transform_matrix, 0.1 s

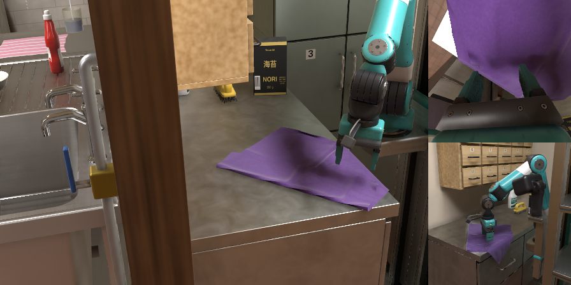R 453 151 58, 5 -5 -100, 84 -53 7, 69. Camera 995 1170 690, -17 -87 -46, -97 22 -5
matrix: 0.536 0.843 0.053 0.453 0.844 -0.534 -0.050 0.151 -0.014 0.072 -0.997 0.058; gripper: 0.069

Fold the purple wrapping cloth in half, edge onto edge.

matrix: 0.614 0.789 0.029 0.499 0.789 -0.613 -0.026 0.127 -0.003 0.039 -0.999 0.053; gripper: 0.085
